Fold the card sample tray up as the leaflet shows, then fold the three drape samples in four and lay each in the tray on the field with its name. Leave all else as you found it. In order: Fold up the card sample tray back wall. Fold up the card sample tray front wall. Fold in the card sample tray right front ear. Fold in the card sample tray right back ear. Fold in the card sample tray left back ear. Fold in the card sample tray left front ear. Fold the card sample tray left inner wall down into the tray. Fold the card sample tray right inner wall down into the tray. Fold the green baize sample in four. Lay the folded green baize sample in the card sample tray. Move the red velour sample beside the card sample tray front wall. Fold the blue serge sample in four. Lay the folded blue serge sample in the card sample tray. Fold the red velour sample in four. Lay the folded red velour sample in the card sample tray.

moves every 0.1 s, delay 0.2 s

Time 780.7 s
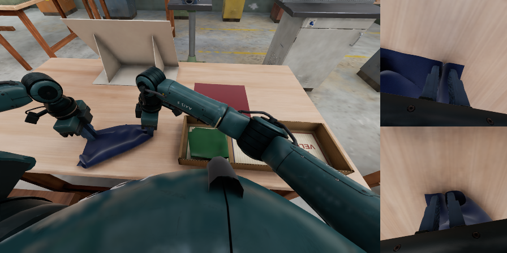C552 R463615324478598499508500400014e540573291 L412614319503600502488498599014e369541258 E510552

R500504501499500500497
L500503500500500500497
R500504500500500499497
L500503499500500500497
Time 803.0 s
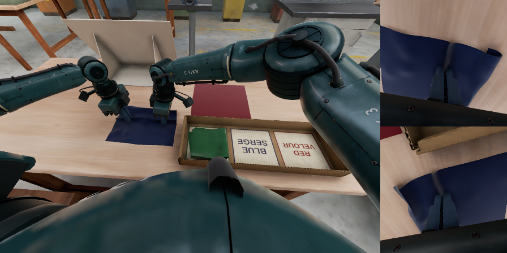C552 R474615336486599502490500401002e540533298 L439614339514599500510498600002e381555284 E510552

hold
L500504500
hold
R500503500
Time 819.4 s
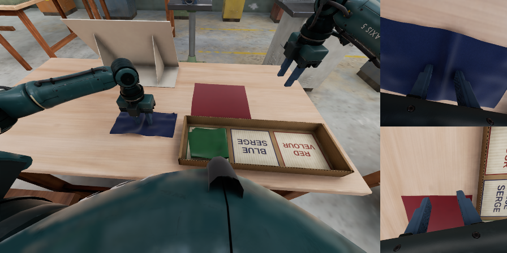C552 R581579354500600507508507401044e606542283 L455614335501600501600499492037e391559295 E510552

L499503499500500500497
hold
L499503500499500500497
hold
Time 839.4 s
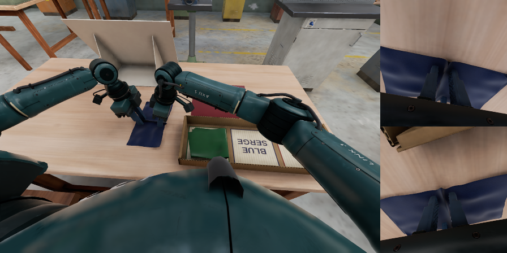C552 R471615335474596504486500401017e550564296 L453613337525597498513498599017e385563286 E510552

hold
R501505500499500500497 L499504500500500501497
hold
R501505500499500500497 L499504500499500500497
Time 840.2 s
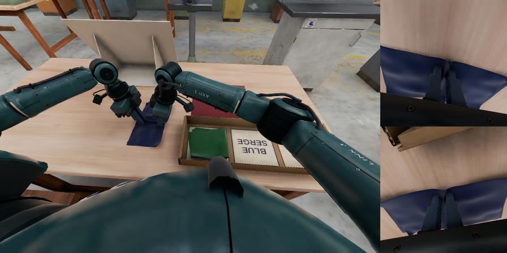C552 R471615335474596503487500401006e550564296 L453613337525597498513499599006e385563286 E510552

hold
L499505499
L499505499499500501500
hold
R501505501499500500507 L499504499499500501507
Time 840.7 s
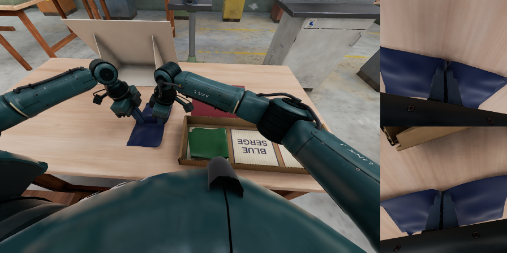C552 R471615335474597504487500401002e550564296 L453613338526597499513498599002e385563286 E510552

hold
hold
L499505500
hold
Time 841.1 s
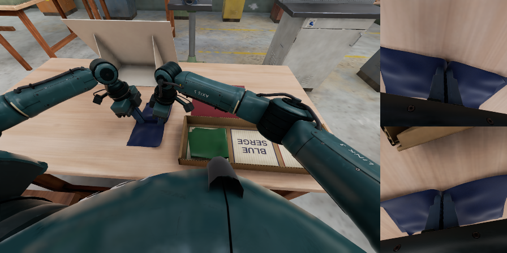C552 R471615335474596503487500401003e550564296 L453613337525597499513498599002e385563286 E510552

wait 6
R501500500500501499505 L499500499499500500505
R501495500 L499495499
R501491500 L500491500
R501488499 L500489501
L500493501
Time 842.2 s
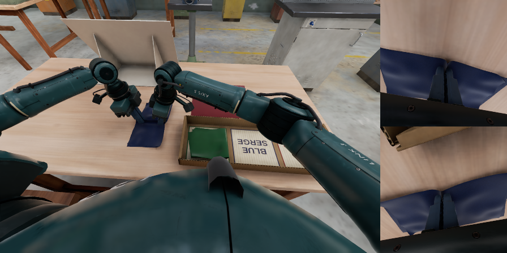C552 R471614335475597503486500401002e550564296 L453613337525597498513499599002e385563286 E510552

R500498500
L500500500
hold
hold
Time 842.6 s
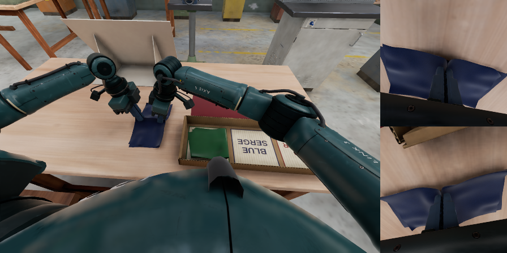C552 R471611335475597503486500401002e551562297 L453610337525597498513499599002e385562286 E510552

R500503500 L500503500
R500506500 L500506500
R500508500 L500508500
R500507501 L500508500
R500505500 L500505500
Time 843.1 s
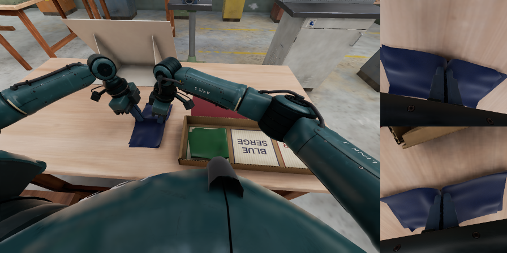C552 R471612335475597503486500401002e550563296 L453611337525597498513499599002e385562286 E510552

hold
hold
hold
L500501500
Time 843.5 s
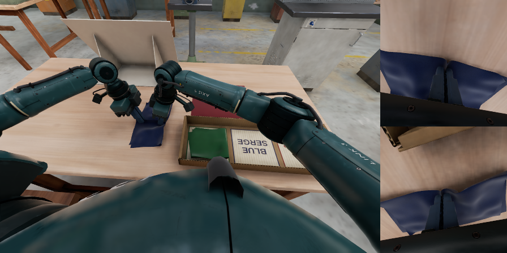C552 R471614335475597503486500401002e550564296 L453613337525597498513499599002e385563286 E510552

R499501501
R499502501 L500502500
R499502500 L501502500
R500502500 L501503500
R500502500
hold
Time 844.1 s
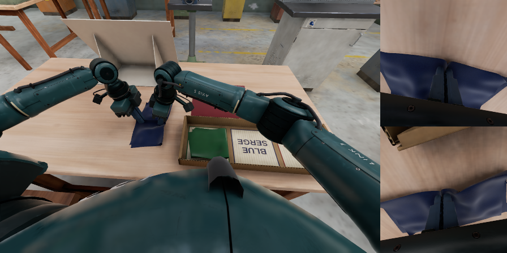C552 R471615335475597503486500401002e550564296 L453613337525597498513499599002e385563286 E510552

R500502500
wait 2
R500502500499500500540 L500502500500500500540
R500502500499500500540 L500502500500500500540
R500502500500500500540 L500502500500500500540
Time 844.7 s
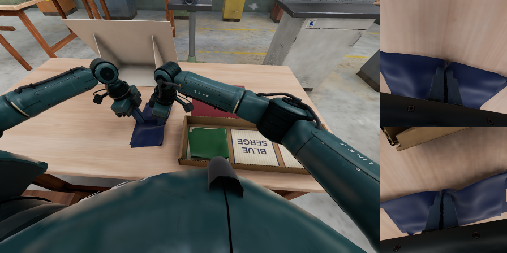C552 R471615335475597504486500401003e550564296 L453613337525597498513499599002e385563286 E510552

R500502501500500500540 L500502500500500500540
R500502501500500500533 L500502500500500500535
hold
hold
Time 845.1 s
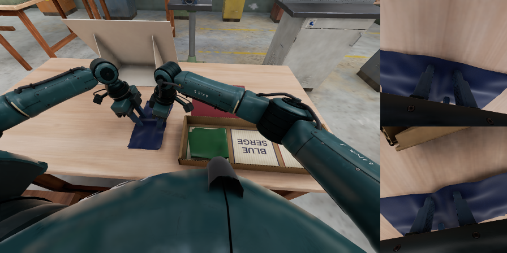C552 R471615335474597503486500401038e550564296 L453613337525597498513498599037e385563286 E510552

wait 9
L500503499
hold
L500502499
hold
hold
hold
hold
hold
R500498501500500500504 L500498500500500500504
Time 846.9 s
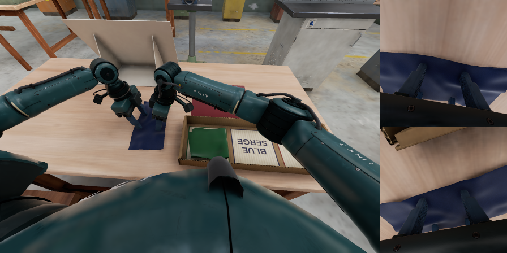C552 R471615335474597503487500401057e550564296 L453613337525597498513498599058e385563286 E510552

R501495501500499500500 L500495500
R501495501500497500500 L500495499500497500500
R502497501500494500500 L500497497499494500500
R502499502500493500500 L499499497499492499500
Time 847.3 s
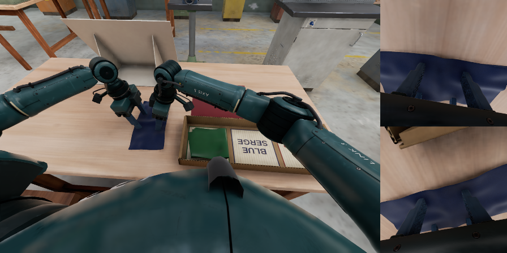C552 R471614335474597503488500401061e550563296 L453612337525597498513498599062e385563286 E510552

R502501502500493500500 L499501497500493499500
R502503501500495499500 L500503498500495500500
R501504501 L500504498
hold
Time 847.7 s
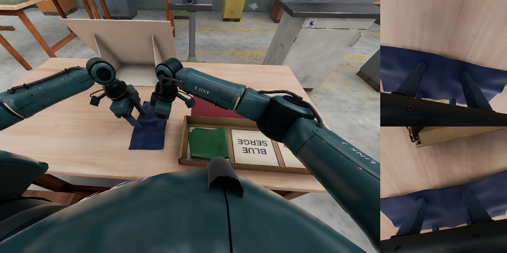C552 R472614336474597501497500400061e550563296 L453612336525597501503499600062e384562285 E510552

hold
hold
R500501499 L501501500
R499502500 L501503500
R499504500 L501504500
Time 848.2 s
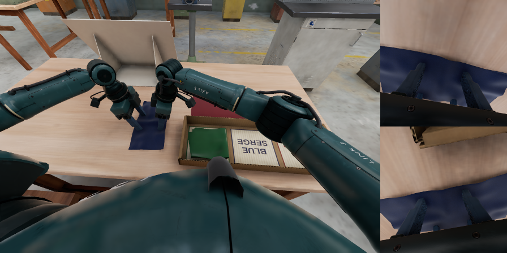C552 R472614336475597500498500400061e549563296 L453613336525597500502499600062e384562284 E510552

R499504500 L501504500
R499504500 L501504500
R499505500
hold
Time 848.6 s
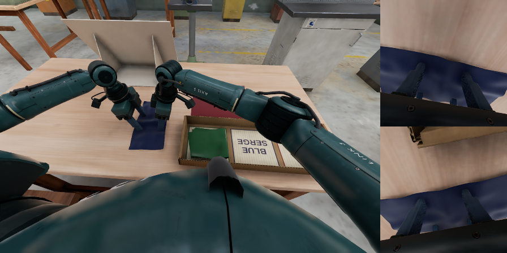C552 R471615336475597501498500400061e549563296 L453613336525597501502499600062e384563285 E510552

R500504500
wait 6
R500503500499500500497 L500504500499500500497
R500504500
R499504500500500500497
L500504500500500500497
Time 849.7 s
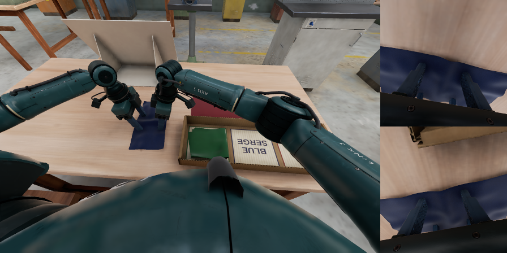C552 R472615336475597501498500400058e549563296 L453613336525597501502499600059e384563285 E510552

R500504500499500500497
L500503499499501500497
R500504500500500500497
L500504500499500500497
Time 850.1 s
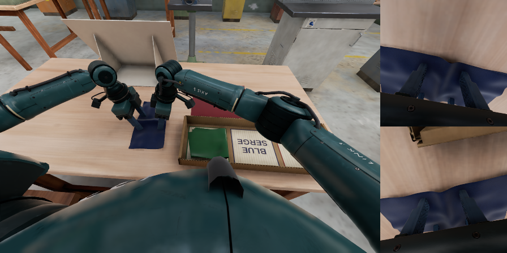C552 R471615336475597501498500400053e549563296 L453613336525597501502498600054e384563285 E510552

R500504500499500500497
L500504500500500500497
R500504500500500500497
L500504499499500500497
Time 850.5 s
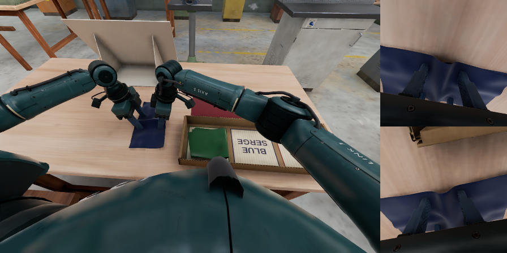C552 R471615336474597500498500400047e549563296 L453613336525597501502499600048e384563285 E510552

R500504500499500500497
L500504500499500500497
R500504500500501500497
L500504500500500500497
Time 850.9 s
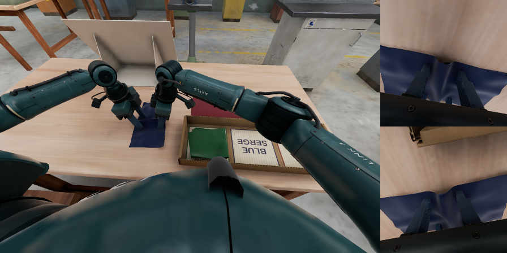C552 R471615336474597500498500400042e549563296 L453613336525597501502499600043e384563285 E510552

R500504500499500500497
L500504499499500500497
R500504501500500499497
L500504500499500500497
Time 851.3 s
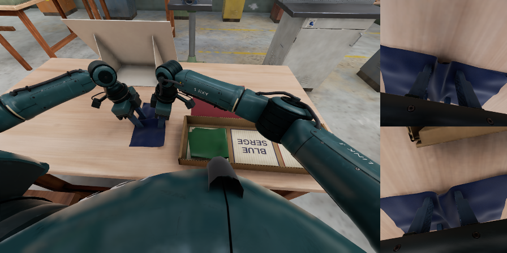C552 R471615336474597501498500400037e549563296 L453613336525597501502498600038e384563285 E510552

hold
R500504500499500500500
hold
hold
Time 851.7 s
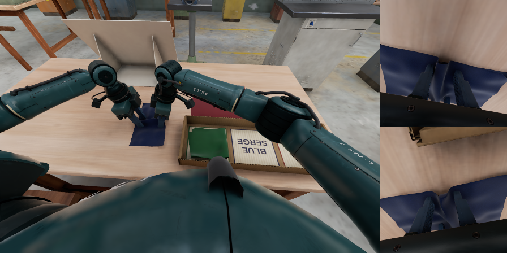C552 R471615336475597501498501400034e549563296 L453613336525597501502499600035e384563285 E510552

R500505500500500500505
L500504499500500500504
R501504500
R501504500499500500497
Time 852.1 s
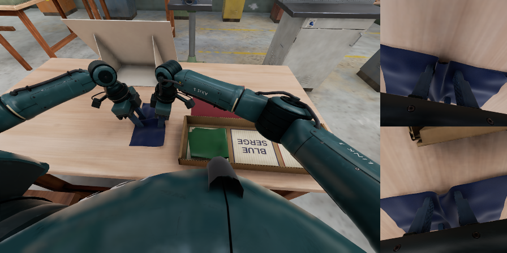C552 R471615336474597501498501400039e549563296 L453613336525597501502499600035e384563285 E510552

L500504500499500500497
hold
hold
hold
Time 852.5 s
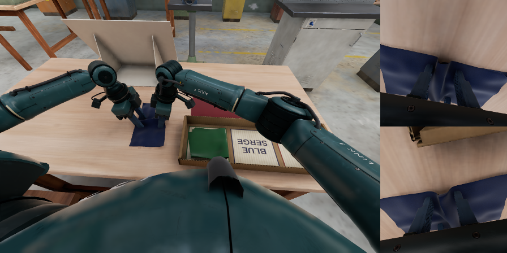C552 R471615336474597501498500400036e549563296 L453613336526597501501499600036e384563285 E510552

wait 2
L500499500500500500506
L500498500
L500499502
L500500503
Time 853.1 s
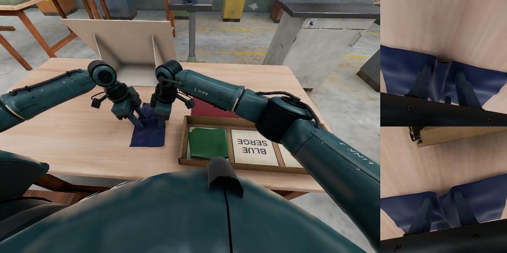C552 R471615336474597501498500400036e549563296 L453613336526597501501499600042e384563285 E510552

hold
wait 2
L500501501
L501502501
L501503500
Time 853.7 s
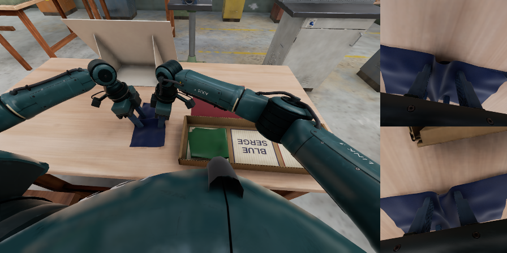C552 R471615336474597501498500400036e549563296 L453613337526597501501499600042e384563285 E510552

L501504500499500501500
R501503500 L500504500
hold
R500504500
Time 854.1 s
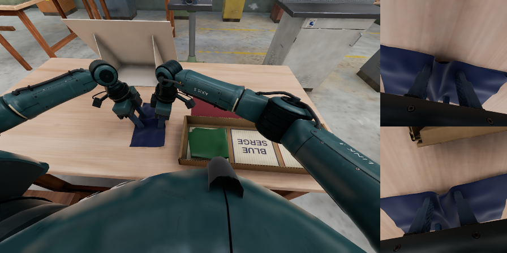C552 R471615336474597501498500400036e549563296 L454613337525597501502499600042e385563285 E510552

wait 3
R501504500500500500518 L500503500500500500525
hold
R501503501
hold
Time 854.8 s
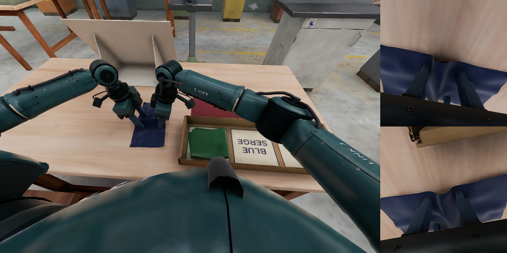C552 R471615336474597501498501400045e549563296 L454613337525597501502498600050e385563286 E510552

hold
R500503500 L500504499
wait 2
R500504500 L499503500
hold
R500503500
L500504499
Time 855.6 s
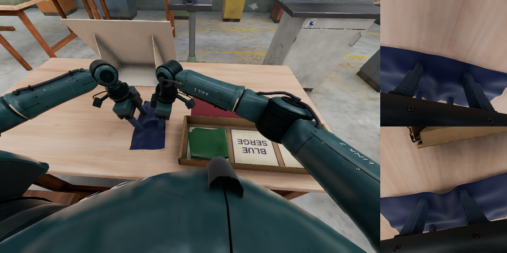C552 R471615336474597501498500400054e549563296 L454613337525597501502498600066e385563285 E510552

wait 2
R500503500499500499497 L499504500499500500497
R500504500
hold
R500504500500500500497 L500504499499500500497
hold
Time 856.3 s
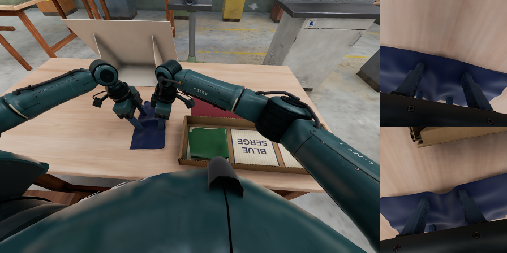C552 R471615336475597500498500400051e549563296 L454613337525597501502499600063e385563286 E510552

R500504500499500500497 L500504499499500500497
hold
R500504500500501500497 L500504499500500500497
hold
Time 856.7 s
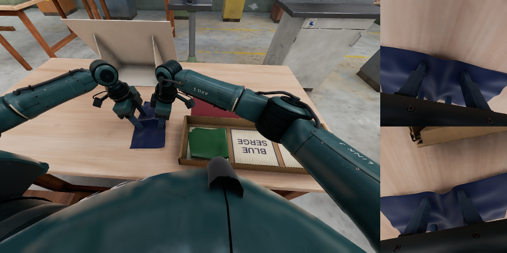C552 R471615336475597500498500400046e549563296 L454613337525597501502499600058e385563286 E510552

R500504500499500500497 L499504499499500500497
hold
R500504501500500500497 L499505500499500500497
hold
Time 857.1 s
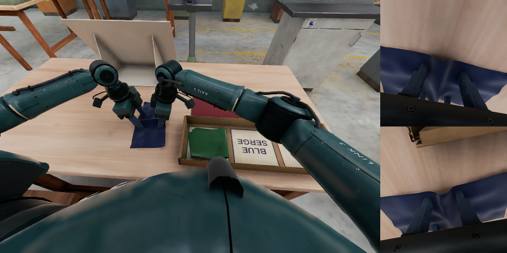C552 R471615336474597501498500400040e549563296 L454613337525597501502499600053e384563285 E510552

R500504500499500500497 L499504500499500500497
hold
R500505500500500500497 L500504500500500501497
hold
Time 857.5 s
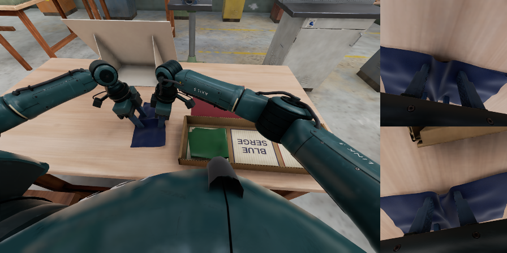C552 R471615336474597500498500400035e549563296 L454613337526597501502499600047e384563285 E510552

R500504500499500500497 L500505499499500500497
hold
R500504500499500499497 L499504500499500500497
hold
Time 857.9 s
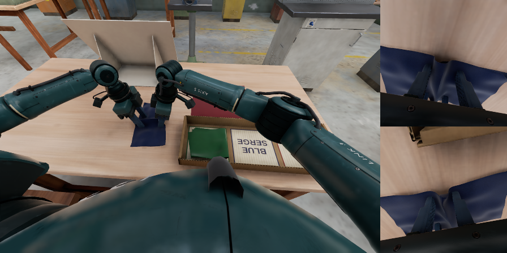C552 R471615336474597501498500400030e549563296 L454613337525597501502499600042e385563286 E510552

L499504500499500500497
hold
L499504499500500500497
hold
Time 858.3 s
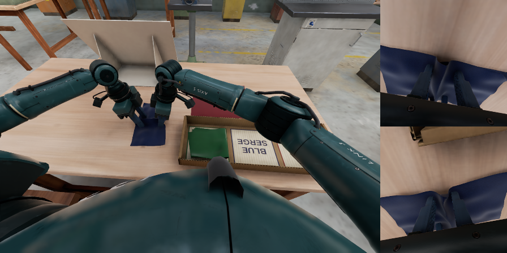C552 R471615336475597501498500400028e548563296 L454613337526597501502499600037e385563286 E510552

L499505499
hold
R500505500
hold
L499504499
R500504500
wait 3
R500503499500500500497 L500503500499500501497
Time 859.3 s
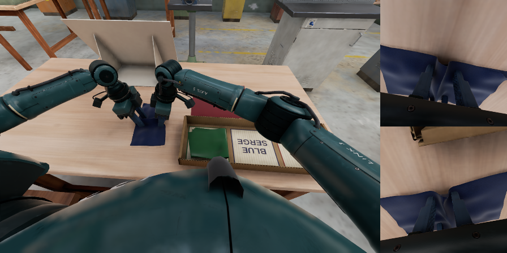C552 R471615336475597501498500400027e548563296 L454613337526597501502498600034e384563285 E510552

R500502499 L499502500
R500500500499500500497 L499501500499500500497
R500499500 L499500499
R500499500500500500497 L500500499500500500497
L500500498
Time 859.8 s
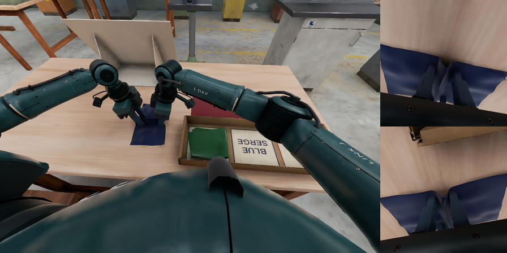C552 R471615336475597501498500400022e549563296 L454613337525597500502499600028e385563285 E510552

R500500500500501500497 L500500498500500500497
hold
R500500500500500500497 L500500499500500500497
hold
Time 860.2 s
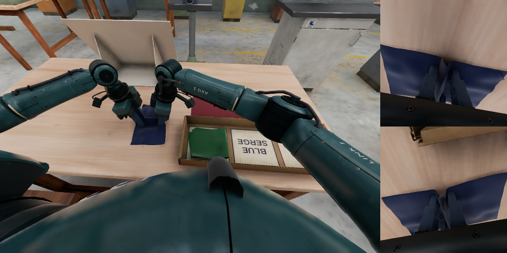C552 R471615336475597501498500400016e549563296 L454613336525597500502499600022e384563285 E510552

R500500500500500500497 L500500500500500500497
hold
R500500500500500500497 L500500500500500500497
hold
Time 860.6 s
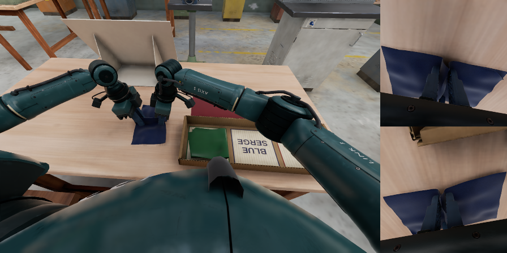C552 R471614336475597501498500400010e549563296 L454613336525597500502499600016e384563285 E510552

R500501500500500500497 L500500500500500500497
hold
L500501500500500500497
hold
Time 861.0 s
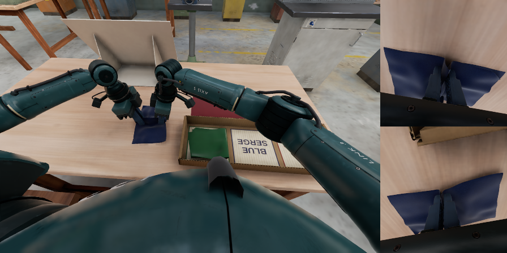C552 R471614336475597501498500400003e549563296 L454613336525597500502499600010e384563285 E510552

L500500500500500500497
R500501500500500500507
hold
hold
